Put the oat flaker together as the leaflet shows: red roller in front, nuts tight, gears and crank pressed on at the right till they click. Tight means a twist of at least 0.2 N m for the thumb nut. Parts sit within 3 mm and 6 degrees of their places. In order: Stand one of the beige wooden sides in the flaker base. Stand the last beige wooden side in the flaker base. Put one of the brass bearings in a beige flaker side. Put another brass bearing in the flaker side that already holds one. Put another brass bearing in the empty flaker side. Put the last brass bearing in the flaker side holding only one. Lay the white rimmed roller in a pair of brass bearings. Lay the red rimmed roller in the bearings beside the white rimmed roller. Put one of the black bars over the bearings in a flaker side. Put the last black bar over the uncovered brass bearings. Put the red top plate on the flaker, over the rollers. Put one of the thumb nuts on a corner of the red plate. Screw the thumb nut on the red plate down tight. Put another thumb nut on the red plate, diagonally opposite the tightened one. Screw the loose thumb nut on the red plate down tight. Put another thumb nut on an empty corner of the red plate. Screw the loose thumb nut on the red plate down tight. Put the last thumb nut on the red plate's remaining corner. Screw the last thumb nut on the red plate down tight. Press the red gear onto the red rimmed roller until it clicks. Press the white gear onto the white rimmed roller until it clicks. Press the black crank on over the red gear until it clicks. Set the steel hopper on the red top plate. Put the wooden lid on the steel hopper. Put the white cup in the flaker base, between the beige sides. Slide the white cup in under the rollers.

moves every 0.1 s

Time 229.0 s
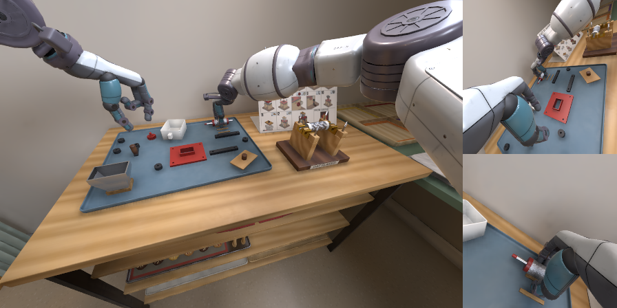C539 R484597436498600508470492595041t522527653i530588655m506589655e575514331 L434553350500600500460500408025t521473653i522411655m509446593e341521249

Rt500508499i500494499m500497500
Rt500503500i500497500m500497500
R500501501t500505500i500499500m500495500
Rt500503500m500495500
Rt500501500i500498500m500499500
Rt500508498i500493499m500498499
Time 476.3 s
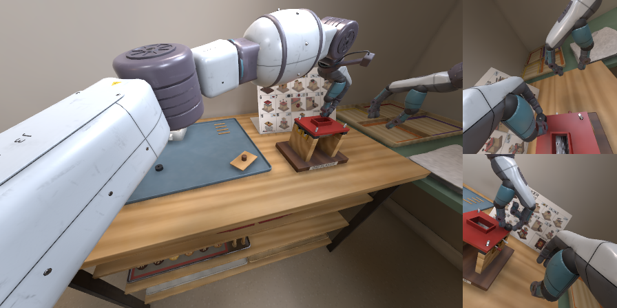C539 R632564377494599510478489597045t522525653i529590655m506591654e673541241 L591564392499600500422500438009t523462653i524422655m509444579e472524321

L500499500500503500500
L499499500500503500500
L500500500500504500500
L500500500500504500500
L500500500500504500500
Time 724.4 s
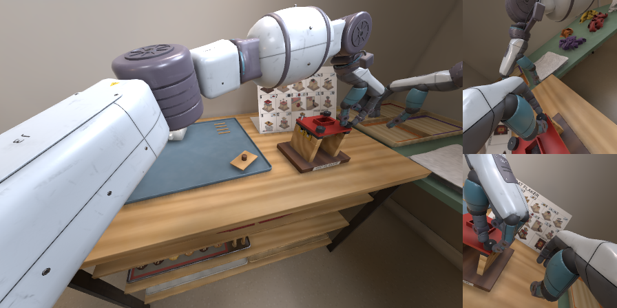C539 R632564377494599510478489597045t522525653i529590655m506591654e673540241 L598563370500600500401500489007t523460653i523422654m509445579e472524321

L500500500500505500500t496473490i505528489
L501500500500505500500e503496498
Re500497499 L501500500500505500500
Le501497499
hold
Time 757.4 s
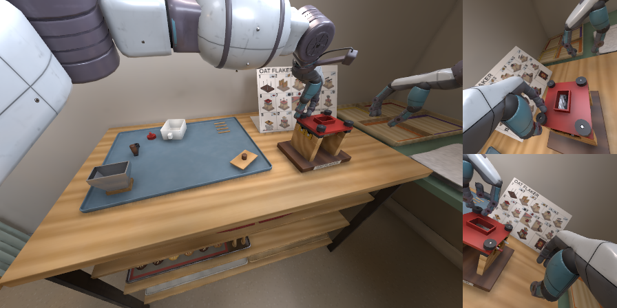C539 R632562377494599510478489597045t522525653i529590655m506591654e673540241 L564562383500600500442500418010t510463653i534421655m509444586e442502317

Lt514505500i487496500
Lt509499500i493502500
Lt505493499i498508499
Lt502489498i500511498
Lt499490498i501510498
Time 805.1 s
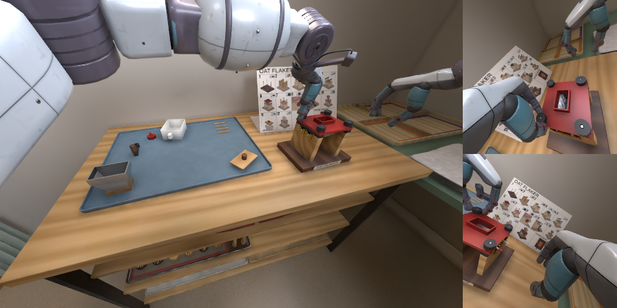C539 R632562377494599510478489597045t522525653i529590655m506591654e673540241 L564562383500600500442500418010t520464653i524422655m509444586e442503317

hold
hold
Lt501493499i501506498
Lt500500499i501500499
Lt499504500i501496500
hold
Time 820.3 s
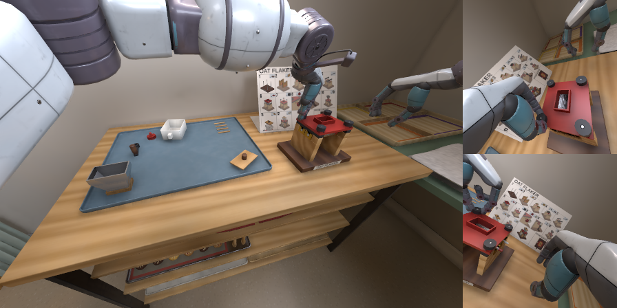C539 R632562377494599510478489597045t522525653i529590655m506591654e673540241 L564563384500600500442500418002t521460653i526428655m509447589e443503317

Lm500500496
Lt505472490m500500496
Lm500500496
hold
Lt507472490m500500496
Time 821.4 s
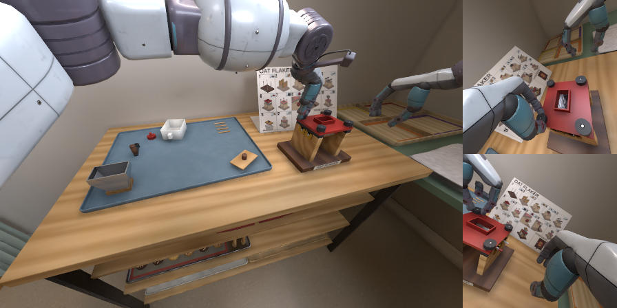C539 R632562377494599510478489597045t522525653i529590655m506591654e673540241 L564563384500600500441500420002t519459653i528428655m509445580e442504317

L500500500500505500500
L500500499500505500500t508472489
L500500499500505500500
L500500499500505500500
L500500499499505500500
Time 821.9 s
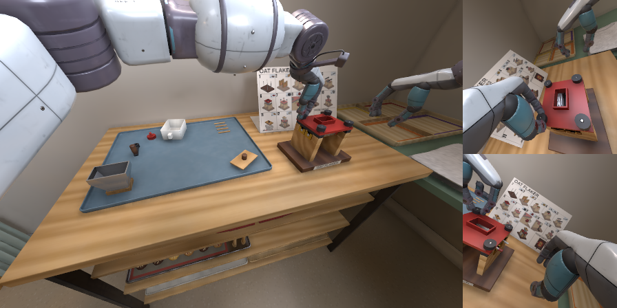C539 R632562377494599510478489597045t522525653i529590655m506591654e673540241 L564563384500600501434501425002t520459653i528428655m509444579e441506318

L500500500499505500500t505472490i502529488
L500500500500505500500
Li503529487
Lt505471489i506530487
hold
Lt505470489
hold
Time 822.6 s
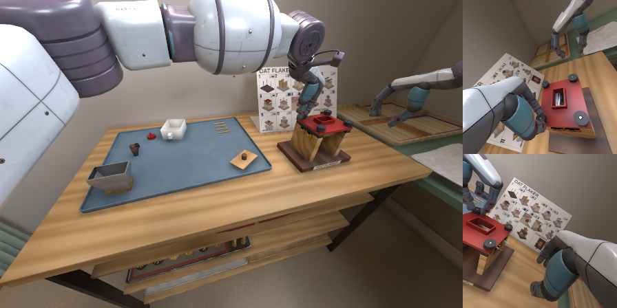C539 R632562377494599510478489597045t522525653i529590655m506591654e673540241 L565562383500600501429501430003t519459653i524428655m509444579e440508319

hold
hold
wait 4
L499501500500502500500
L499501500500504500500
L499500501500504500500e499501500
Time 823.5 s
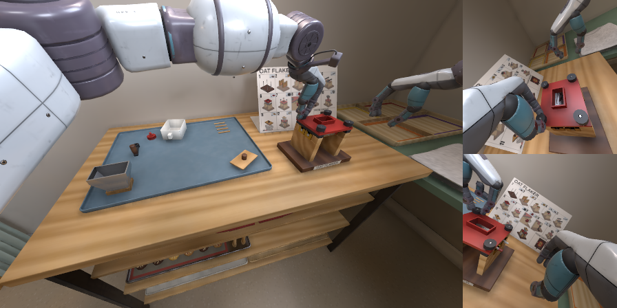C539 R632562377494599510478489597045t522525653i529590655m506591654e673540241 L565562383501600501426501432003t518459653i524428655m509444579e440509319

L499501501500504501500
L499501500500504501500
L499501499499504500500
L499501500499504500500
L499501500500504500500
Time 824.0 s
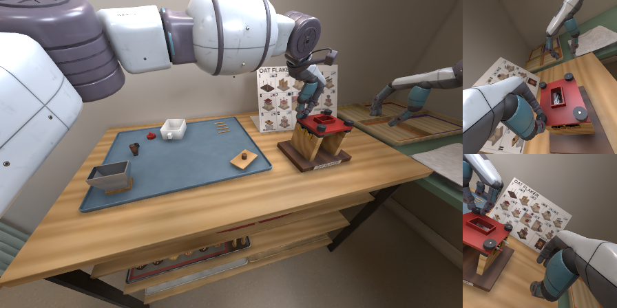C539 R632562377494599510478489597045t522525653i529590655m506591654e673540241 L565562383500600500422500438002t517459653i524428655m509444579e440510319

hold
hold
hold
hold
hold
hold
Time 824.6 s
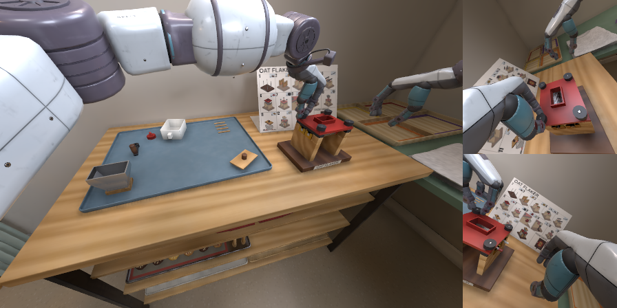C539 R632562377494599510478489597045t522525653i529590655m506591654e673540241 L564562383501600501421501439002t517459653i524428655m509444579e439511319

hold
L499501500500502501500
L499501500500504501500
L499501500499504500500
L499501500499504500500
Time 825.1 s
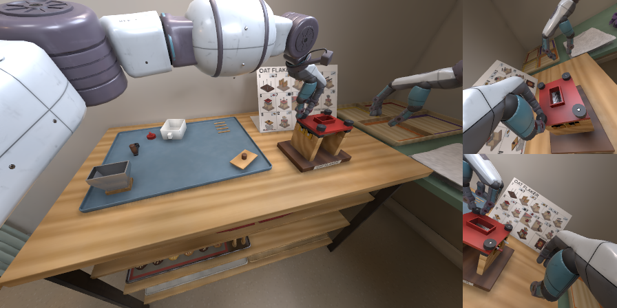C539 R632562377494599510478489597045t522525653i529590655m506591654e673540241 L564562383500600500418500442002t517459653i524427655m509444579e439512320

L499501500500504500500
L499501500500504500500
L499501500500504500500
L499501500500504500500
hold
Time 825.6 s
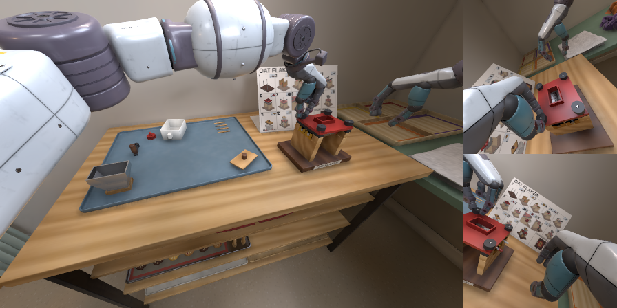C539 R632562377494599510478489597045t522525653i529590655m506591654e673540241 L564562383501600501414501449002t517458653i524427655m509444579e439515320

hold
hold
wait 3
L499501500500502501500
L499501500500504501500
L499501500500504500500
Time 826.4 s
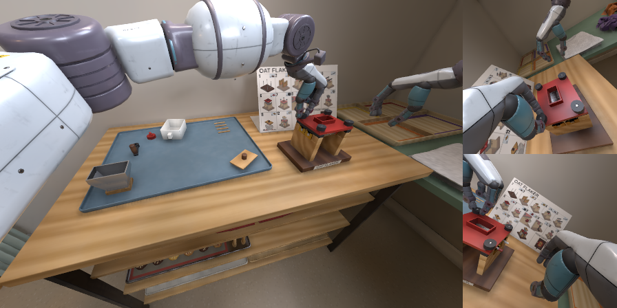C539 R632562377494599510478489597045t522525653i529590655m506591654e673540241 L564562383500600501413501451002t517458653i524427655m509444579e439516321

L499501500499504500500
L499501500499504500500e502502501
L499501500500504500500
L499501500500504500500
L499501500500504501500
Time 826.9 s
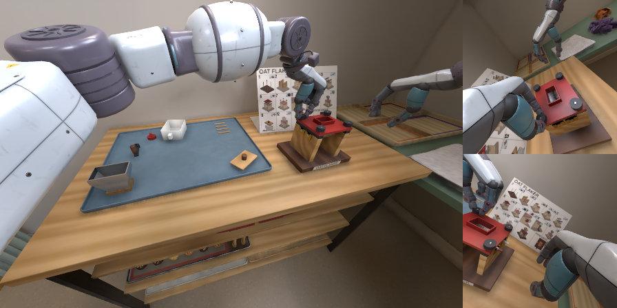C539 R632563377494599510478489597045t522525653i529590655m506591654e673540241 L565563384501600500409501458002t517458653i524427655m509444579e440519321

L499501501500503501500
hold
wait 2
L499501500
hold
L500500500500500500500
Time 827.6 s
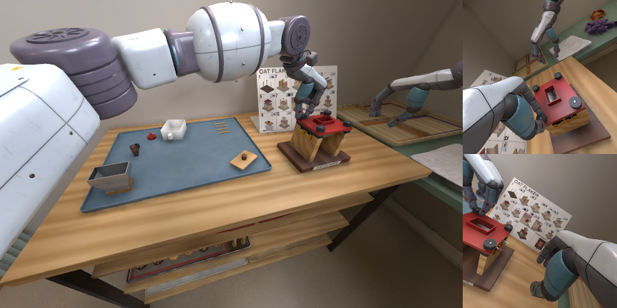C539 R632563377494599510478489597045t522525653i529590655m506591654e673540241 L565563384500600501408501460002t517458653i524427655m509444579e440519321

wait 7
Lt505479494i504522492
Lt501494498i501507498
Lt500501500i500499500
hold
hold
Lt501501500i500499500m500500501
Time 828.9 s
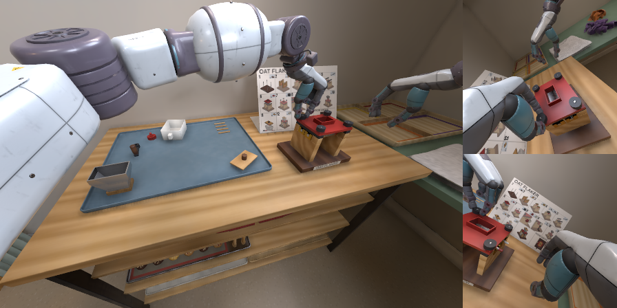C539 R632563377494599510478489597045t522525653i529590655m506591654e673540241 L565563384500600501408501460006t517461653i524425656m509444579e440519321

Lt501503500i500497500
Lt502506500i499493499m500501505
Lt503508500i499490499m500501509
Lm500501509
Lt502503500i499496500m499500507
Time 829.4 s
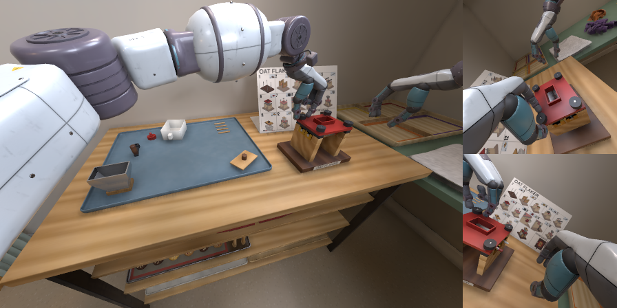C539 R632563377494599510478489597045t522525653i529590655m506591654e673540241 L565563384500600501408501460019t520469653i523415655m509446589e440519321

Lm499500504
hold
Lt501500500m500500502
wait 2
L500500500500498500500
L500501500500496500500
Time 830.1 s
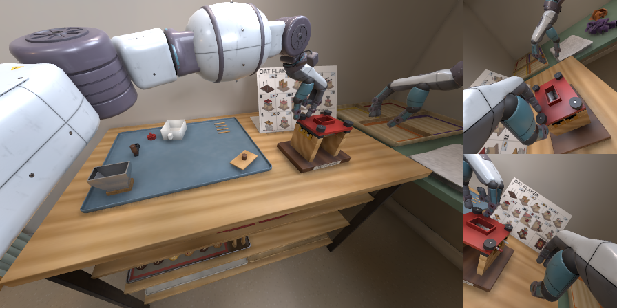C539 R632563377494599510478489597045t522525653i529590655m506591654e673540241 L565563384500600501409501458019t521469653i522414655m508446593e440519321

L500501500500494500500
L500500500500491500500
L500500499500488500500
L499501499500486500500
L499500500500485500500e499482495
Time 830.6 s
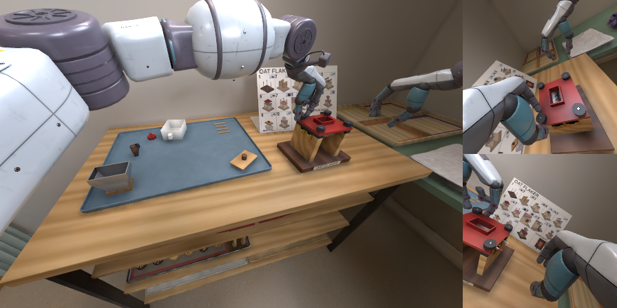C539 R632563377494599510478489597045t522525653i529590655m506591654e673540241 L564563384501600500419501441019t521469653i523414655m509446593e439514320

L500500500500485500500
L501500500500486500500
L500500500500486501500
L500500500500487501500
L500500500500489500500e506486496
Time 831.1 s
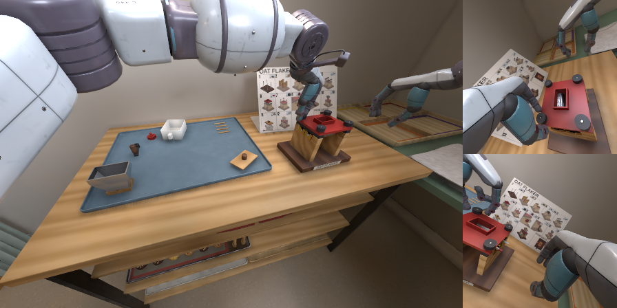C539 R632563377494599510478489597045t522525653i529590655m506591654e673540241 L564563384500600500437500423019t521469653i522414655m508446593e441506318

L500500500500493500500
L500499500500495500500
hold
hold
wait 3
Lt500497500i500504500
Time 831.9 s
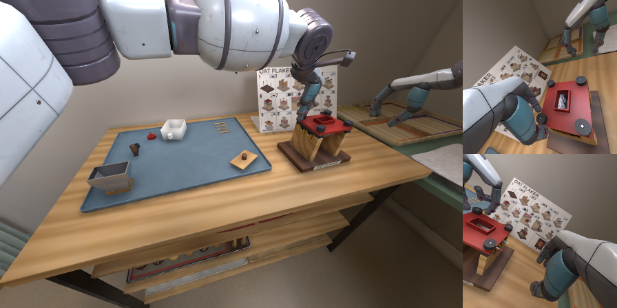C539 R632563377494599510478489597045t522525653i529590655m506591654e673540241 L564563384500600500442500419019t521469653i522414655m508446593e442503317

Lt500496500i501505500
Li501506500
Lt500497500i501506500
Lt500497500i501505500
Lt500497500i501505500
Lt500499500i500503499
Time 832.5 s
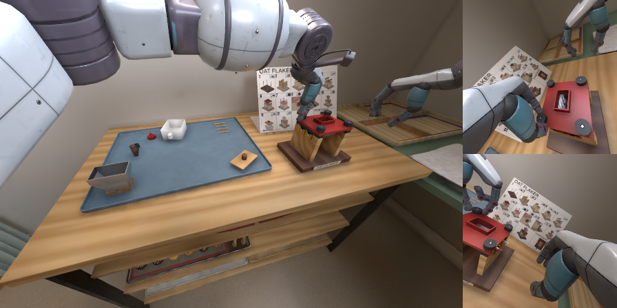C539 R632563377494599510478489597045t522525653i529590655m506591654e673540241 L564563384500600500442500419011t522465653i524422655m508446593e442503317

Lt500496499i500506498m500500497
Lt501494499i501507498m500501496
Lt500493498i501508498
Lm500500496
Lm500500496
Lm500500496
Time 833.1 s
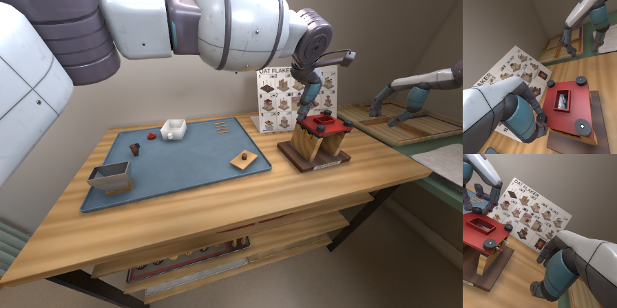C539 R632563377494599510478489597045t522525653i529590655m506591654e673540241 L564563384500600500442500419009t521464653i523423655m509446586e442503317

Lm500500496
hold
Lm500500496
hold
Lm500499497
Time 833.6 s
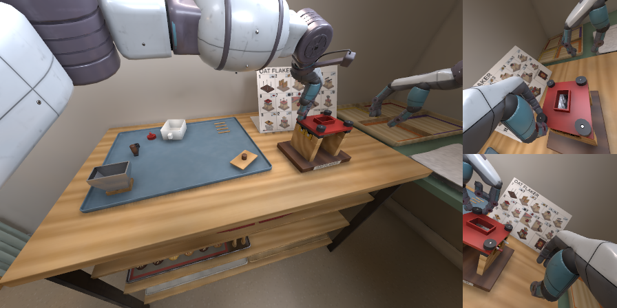C539 R632563377494599510478489597045t522525653i529590655m506591654e673540241 L564563384500600500442500419010t521464653i523423655m509446580e442503317

hold
hold
Lm500499499
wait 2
Lt501497499i501503499m500501502
Lt500504500i500496500m500501503
Lt500505500i500495500m500501504
Lm500500503
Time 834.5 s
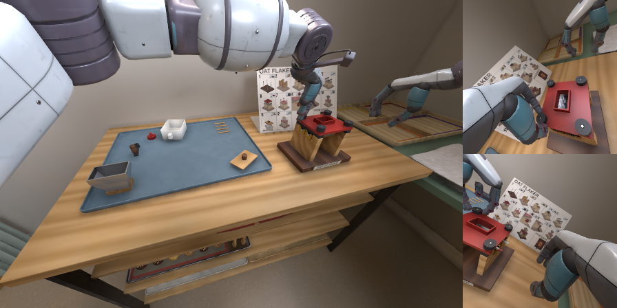C539 R632563377494599510478489597045t522525653i529590655m506591654e673540241 L564563384500600500442500419015t521468653i524419655m509445582e442503317

Lm500500503
hold
Lt500499500i500501500m500500502
Lt500495500i500505500m500500502
Lt501491499i501510499
Lt501488498i501512498
Lt499491499m500500501
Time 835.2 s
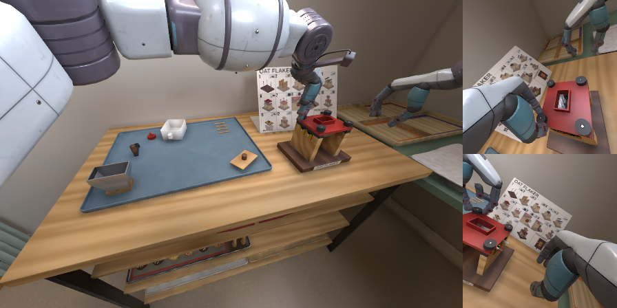C539 R632563377494599510478489597045t522525653i529590655m506591654e673540241 L564563384500600500442500419010t522464652i524423655m509445586e442503317

Lt497491498i502509497
Lt496491498i504509497
Lt496490498i506510497
Lt495489499i506511498m500500501
Lt495488499i505512498
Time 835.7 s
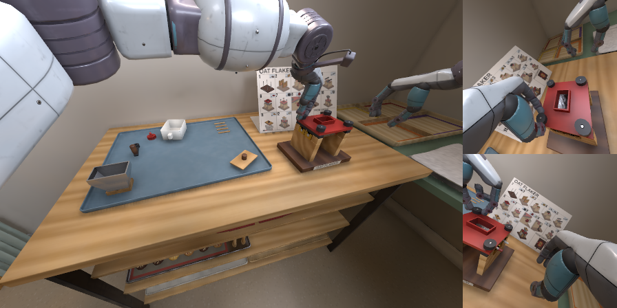C539 R632563377494599510478489597045t522525653i529590655m506591654e673540241 L564563384500600500442500419007t516462653i530424655m509446587e442503317

Lt496487499i504512498
Lt497487498i503513497
hold
Lt494497499i503503499
Lt493500499i504500499
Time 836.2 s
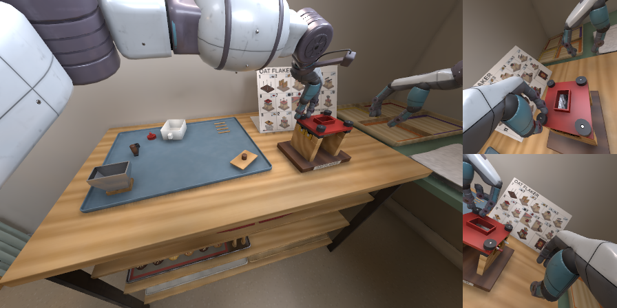C539 R632563377494599510478489597045t522525653i529590655m506591654e673540241 L564563384500600500442500419001t508458653i538429655m509446588e442503317

Lt494501499i504499499
Lt500505500i499496500
Lt508508500i492492500
Lt515509500i486491500
Lt515507500i485493500
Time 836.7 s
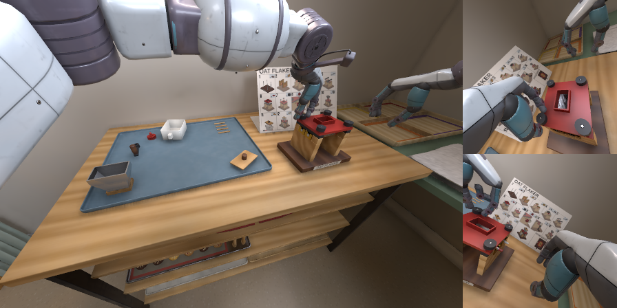C539 R632563377494599510478489597045t522525653i529590655m506591654e673540241 L564563384500600500442500419011t511465653i533421655m509446588e442503317

Lt510501500i491500500
Lt505494499i496507499
Lt503489498i500511498
Lt500490498i501511498
Lt499491498i502510498
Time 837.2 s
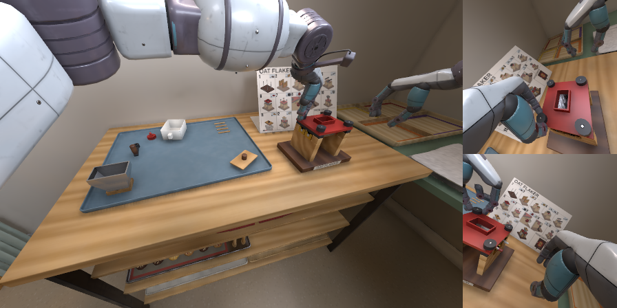C539 R632563377494599510478489597045t522525653i529590655m506591654e673540241 L564563384500600500442500419010t521464652i524423655m509446588e442503317

Lt497491498i503510498
Lt496490498i505510497
Lt495489498i506511497
Lt494487498i506512497
Lt493486498i505513497
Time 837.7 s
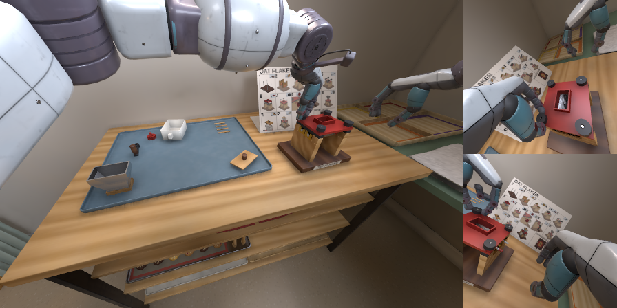C539 R632563377494599510478489597045t522525653i529590655m506591654e673540241 L564563383501600500442500419008t516463653i532424655m509445588e442503317

Lt493486498i503514497
Lt495485498i502512498
Lt492494499i503502500
Lt490496499i504499500
Lt492498499i504498500
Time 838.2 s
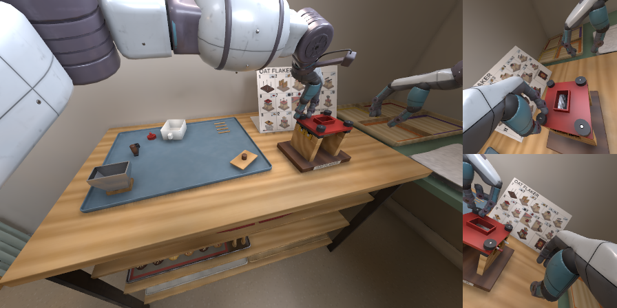C539 R632563377494599510478489597045t522525653i529590655m506591654e673540241 L564563384500600500442500419000t504458653i540429655m509445588e442503317

Lt498503500i502496500
Lt505507500i495493500
Lt513509500i488491500
Lt516508500i485492500
Lt513504499i489497500
